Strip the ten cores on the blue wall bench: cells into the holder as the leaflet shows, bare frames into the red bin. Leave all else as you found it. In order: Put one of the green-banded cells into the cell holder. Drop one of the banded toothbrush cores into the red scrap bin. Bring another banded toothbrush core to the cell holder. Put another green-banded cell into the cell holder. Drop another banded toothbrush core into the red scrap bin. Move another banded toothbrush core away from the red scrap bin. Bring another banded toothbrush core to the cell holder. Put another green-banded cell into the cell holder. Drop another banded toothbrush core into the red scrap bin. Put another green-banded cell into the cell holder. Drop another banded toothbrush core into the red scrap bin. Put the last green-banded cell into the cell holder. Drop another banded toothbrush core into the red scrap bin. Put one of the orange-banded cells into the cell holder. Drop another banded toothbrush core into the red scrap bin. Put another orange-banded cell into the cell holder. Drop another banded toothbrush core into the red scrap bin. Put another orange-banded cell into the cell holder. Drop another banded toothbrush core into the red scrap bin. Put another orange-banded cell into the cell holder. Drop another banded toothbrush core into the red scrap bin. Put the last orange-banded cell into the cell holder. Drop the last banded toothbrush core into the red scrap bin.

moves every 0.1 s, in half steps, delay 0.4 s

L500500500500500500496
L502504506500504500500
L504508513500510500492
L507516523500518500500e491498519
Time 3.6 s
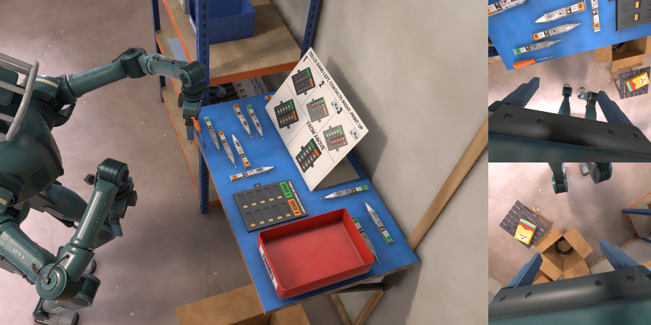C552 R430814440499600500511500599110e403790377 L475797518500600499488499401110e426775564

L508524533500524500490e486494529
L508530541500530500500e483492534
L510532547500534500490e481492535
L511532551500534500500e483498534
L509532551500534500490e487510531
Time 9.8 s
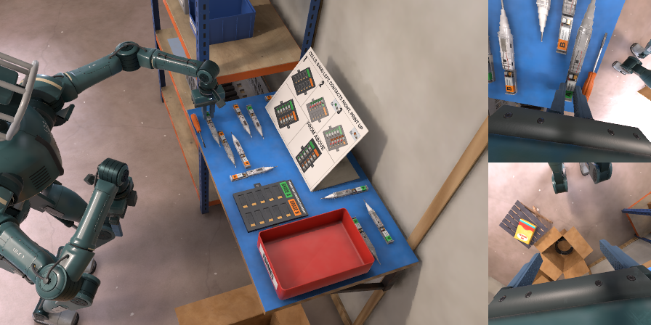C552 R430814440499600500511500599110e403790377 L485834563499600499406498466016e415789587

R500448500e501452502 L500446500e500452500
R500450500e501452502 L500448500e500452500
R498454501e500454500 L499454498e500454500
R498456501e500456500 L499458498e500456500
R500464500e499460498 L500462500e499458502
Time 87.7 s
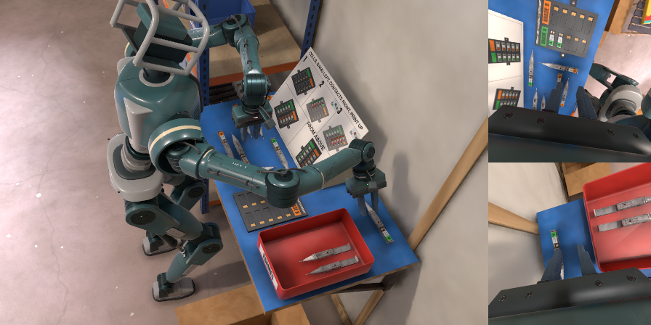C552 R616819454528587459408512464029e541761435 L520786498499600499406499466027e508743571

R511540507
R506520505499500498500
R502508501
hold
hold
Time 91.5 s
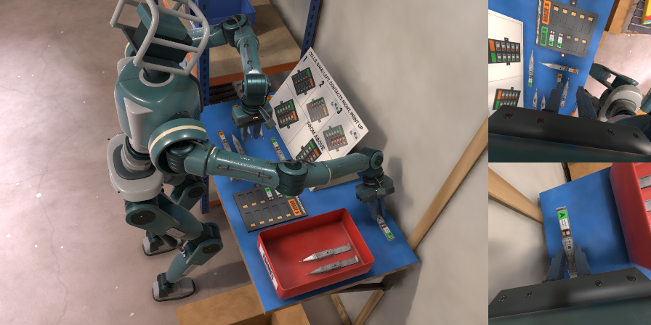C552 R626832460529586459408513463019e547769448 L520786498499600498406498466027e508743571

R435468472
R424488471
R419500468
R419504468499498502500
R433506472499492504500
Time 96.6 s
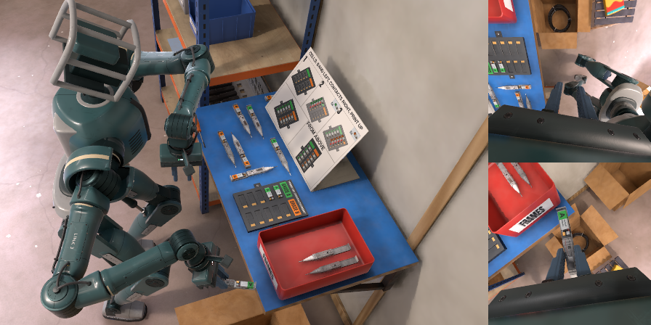C552 R499820386549587495489501401019e403782361 L467786452498600499400498493027e477743526

B498495495
B498490491
B495481484
B493474478
B491469474
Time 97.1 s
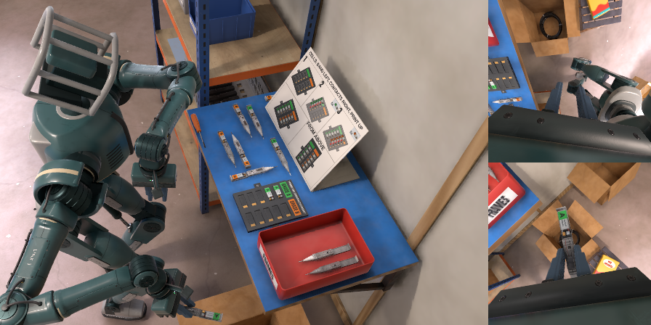C552 R483819371548587491482500402019e386782353 L457786440498600499400498500027e471743512

B491468472
B491470474
B493474478
B495480483
B497488489
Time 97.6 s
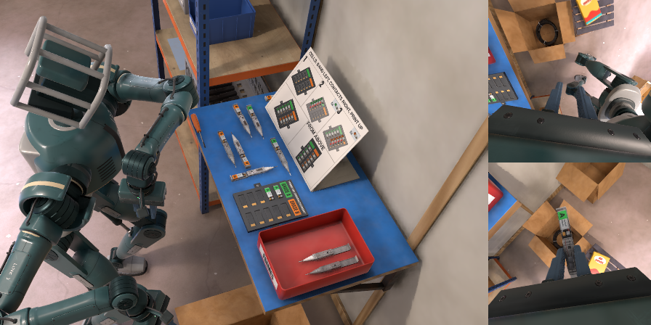C552 R471819353548587488475500403019e375782344 L449786424498600499400498507027e469743498

hold
hold
hold
hold
hold
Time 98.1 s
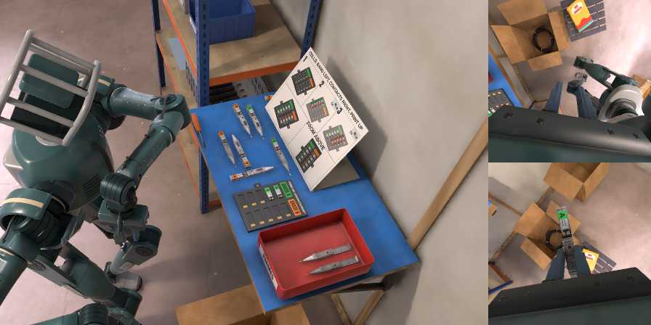C552 R458820337547587485469501405019e360782333 L441786409498600499401498514027e466743479

hold
hold
R509500514500494500500 L512502511500502500500
R516500533500486500500 L526504523
R529498554500480500500 L543508539500504500500
R536498570500474500500 L555510550500506500500
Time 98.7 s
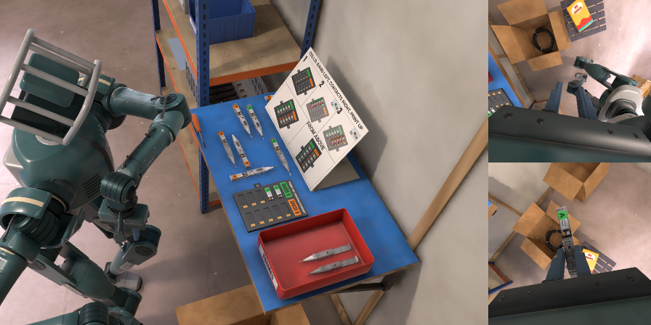C552 R459819338547587485469500405019e360782334 L442786409498600499401498514027e466743479

R542500581500468500500 L565512555500508500500
R541504588500466500500 L568514557500508500500
R541502588500466500500 L565514555500508500500
R541500586500468500500 L564514553500508500500e521512563
R543496585502468499500e577462497 L565512555502508499500
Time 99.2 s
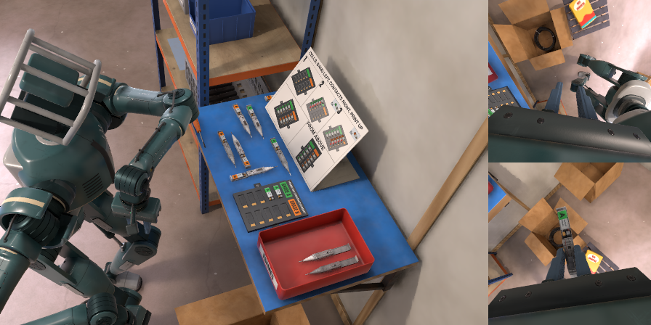C552 R465819351548587493485500401019e370776330 L452788418498600499402499517027e473746491

R545496587502466499500e583458504 L566512559502508499500
R545496587499466498500 L567512561500508500500
R543496587499466498500 L569512561500508500500
R545498587500466500500 L570510558500508500500
R547502586500466500500 L569512556502508499500
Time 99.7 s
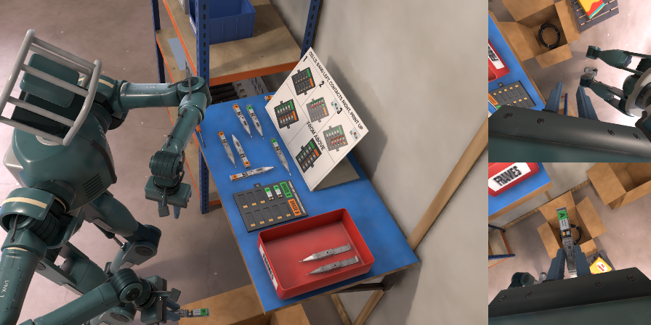C552 R477819374548587508516500401019e391766329 L469792433498600499403498525027e480750509

R543506587502466499500e586476534 L569514556502508499500
R540504588502466499500 L568514559499508498500
R541502588500466500500 L566514559499508498500
R543500587500466500500 L566512559500508500500
R545502585501466498500 L566512559500508500500e495508539
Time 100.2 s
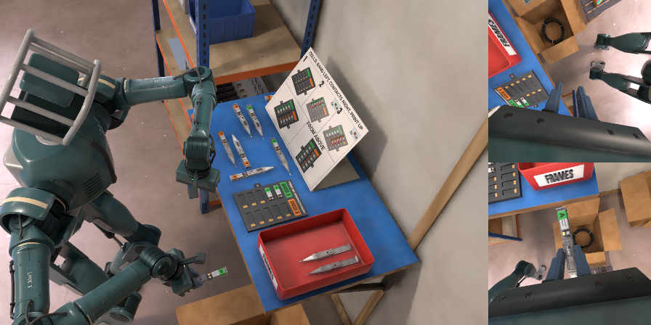C552 R488819395544587521543500410019e410760334 L486795448498600499405498532027e481755521

R542502583501468498500 L566512559502508499500e494506535
R540500582500470500500 L563516556501508498500e494508529
R539500580500470500500e562506560 L559524551500506500500
R540500582500476500500 L550528535
R542502583501484498500 L543532518
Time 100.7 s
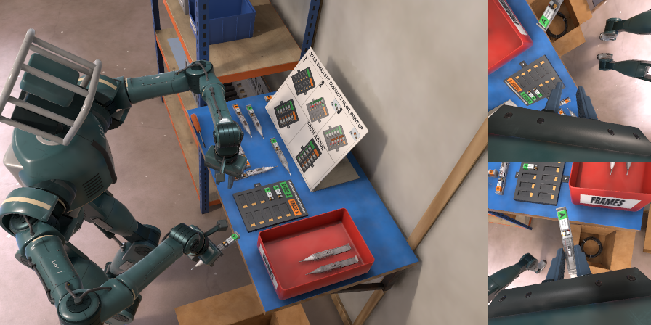C552 R501821421534587535572500430019e435758349 L506799465498600499408499539027e481759535

R544502581501488498500 L539536511
R547500580500488500500 L540534513
R546500576500488500500 L535530512
R540500569499488498500 L531526512
R532500555501492498500 L525522507
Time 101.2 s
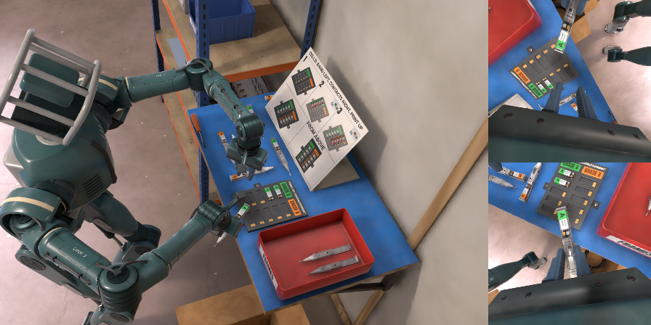C552 R512821444526587542585500448019e451760367 L520806475498600500410498543027e481763538

R521500542502494499500 L518516505
R511500522 L511506501
hold
R500498500 L500500500
hold
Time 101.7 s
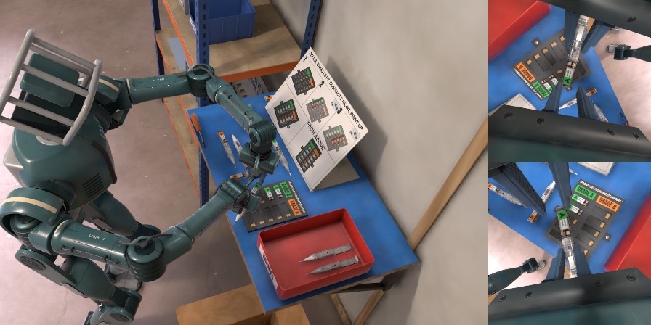C552 R522821461521587544590500456019e459764382 L528813478498600500410498543027e481766536

hold
hold
L500502500
L500506500500502500503
L500514500
L499520502500500500495
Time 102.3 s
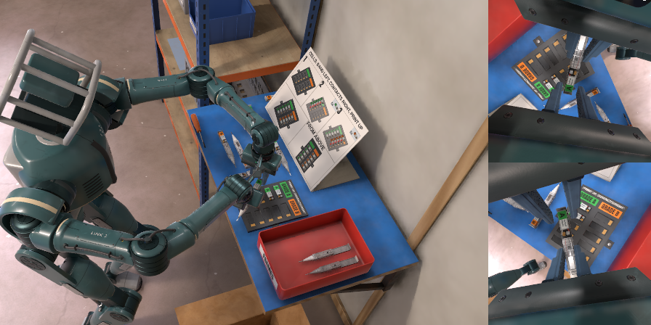C552 R523821464521587545590500457019e460765385 L529814478498600500410499543027e482767536

L499520502500500500500
L501516502
L502512499
L500510500
hold
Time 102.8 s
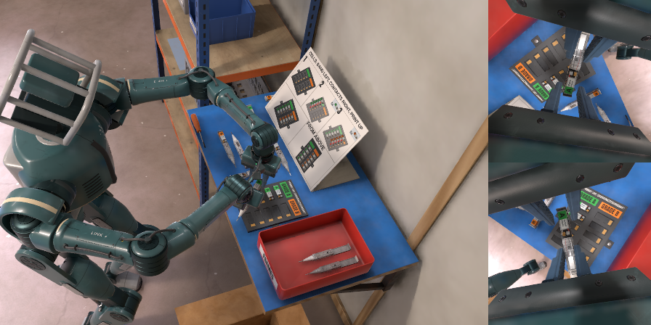C552 R523821464521587545590500457019e460765385 L529817478498600500410499543025e482769536

hold
hold
L500500500500500500475
hold
hold
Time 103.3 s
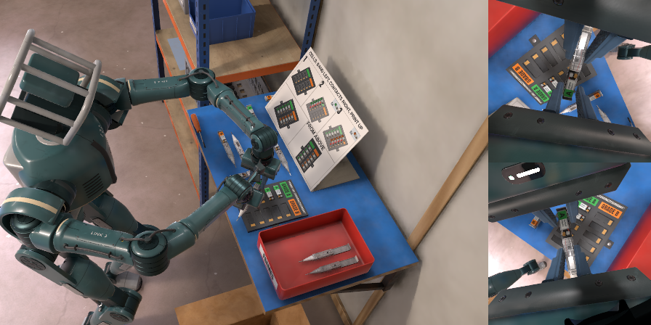C552 R523821464521587545590500457019e460765385 L529819478498600500410499543025e482770536

hold
R500500500
hold
hold
L500500500500500500515
L500500500500500500506
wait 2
L500502500
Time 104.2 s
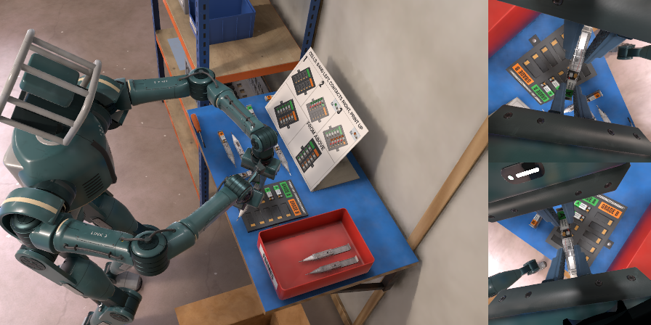C552 R523821464521587545590500457019e460765385 L529819479498600500410499543015e482770536

L500506500
hold
hold
hold
hold
L500502500
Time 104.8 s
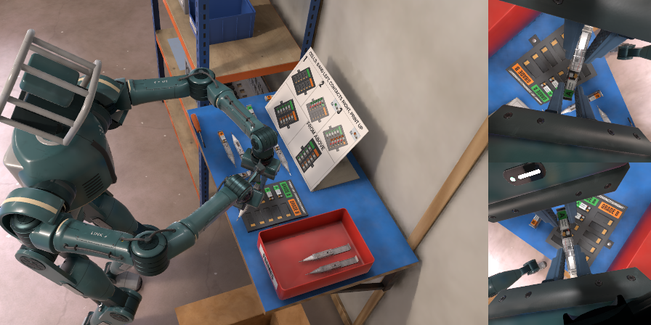C552 R523821464521587545590500457019e460765385 L529820478498600500410499543021e482770536

L500504500
hold
hold
L500500500500500500479
hold
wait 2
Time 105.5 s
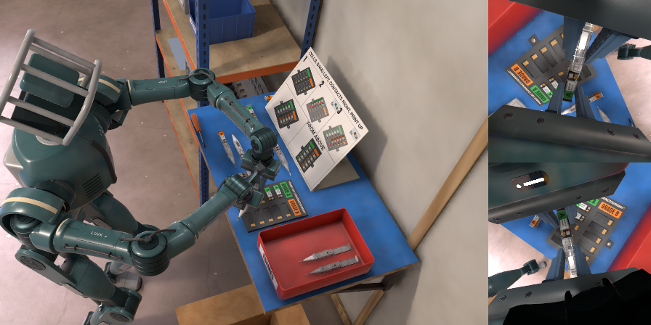C552 R523821464521587545590500457019e460765385 L529821479498600500410499543021e482770536

hold
hold
L500500500500500500514
L500500500500500500505
hold
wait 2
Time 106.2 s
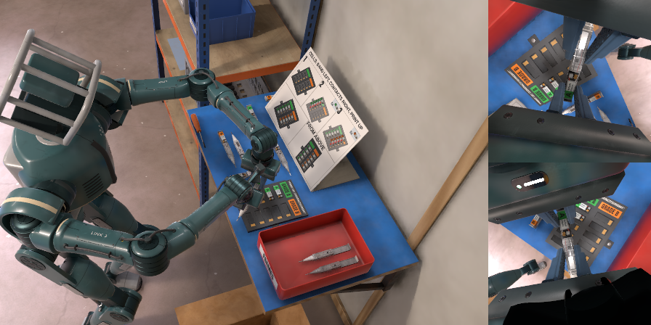C552 R523821464521587545590500457019e460765385 L529821479498600500410499543019e482770536

hold
hold
L500498500
L500496500
hold
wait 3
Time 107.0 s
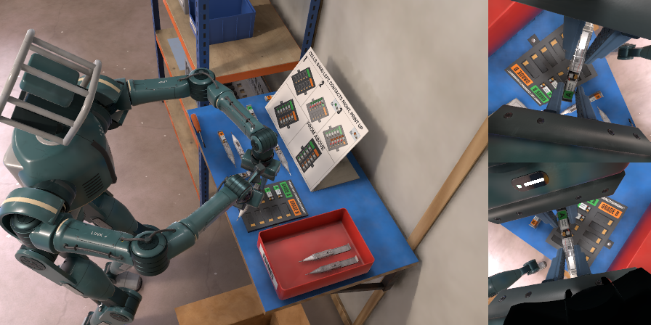C552 R523821464521587545590500457019e460765385 L529821479498600500410499543024e482770536

hold
hold
hold
L500500500500500500476
hold
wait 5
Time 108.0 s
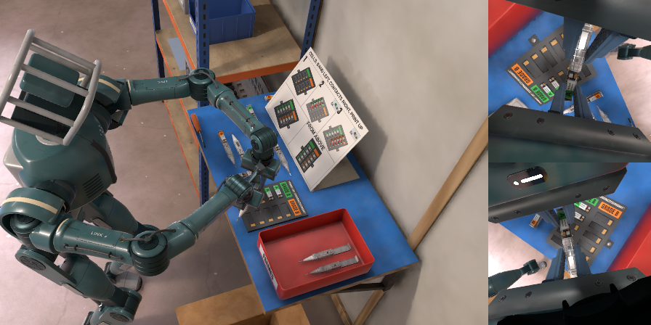C552 R523821464521587545590500457019e460765385 L529820479498600500410499543016e482770536

hold
R500500500500500500515
R500500500500500500511
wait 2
R501502502502500499500
R504502507505500496500
R508504512511500495500
R510508518517500493500
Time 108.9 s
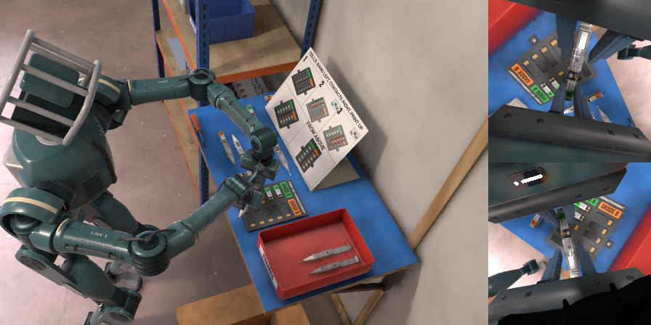C552 R523821464521587545590500457030e460765385 L529820479498600500410499543015e482770536

R511510522520500490500
R511510524522500489500
R510508524522500489500
R510506526522502489500
R509504522520502490500
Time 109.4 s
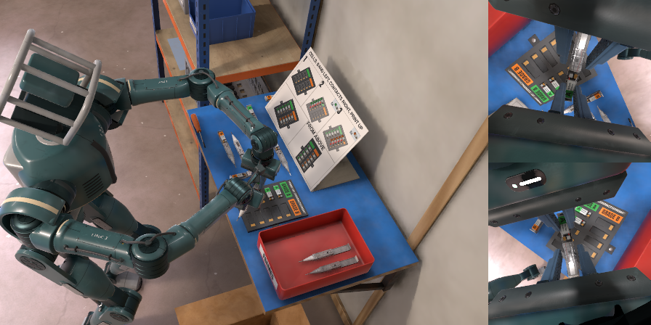C552 R525822467524583551590500457030e460768384 L529820479498600500410499543015e482770536

R507506515515500493500
R505504509509500495500
hold
hold
hold
